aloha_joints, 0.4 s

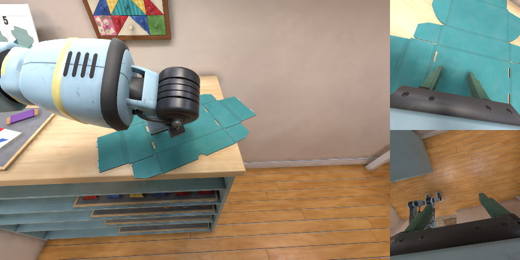R joints 56 118 -3 111 122 -98 17, 354 -483 1022, 0 0 -100, 0 -100 0, 110. L joints 141 16 -102 106 -110 92 -66, 552 59 871, 53 22 -82, 40 -92 0, 60. Torso joints 280. Base. Head -3 46. Camera 233 -4 1181, 70 -4 -72, -5 -100 0
[2.454, 0.271, -1.785, 1.857, -1.917, 1.607, -1.150, 0.54, 0.976, 2.056, -0.047, 1.930, 2.125, -1.717, 0.298, 1.00, 0.280, 0.000, 0.000, 0.000, -0.051, 0.800]

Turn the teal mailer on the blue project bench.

[2.449, 0.270, -1.788, 1.857, -1.920, 1.605, -1.149, 0.54, 0.976, 2.057, -0.047, 1.930, 2.125, -1.717, 0.298, 1.00, 0.280, 0.000, 0.000, 0.000, -0.050, 0.800]
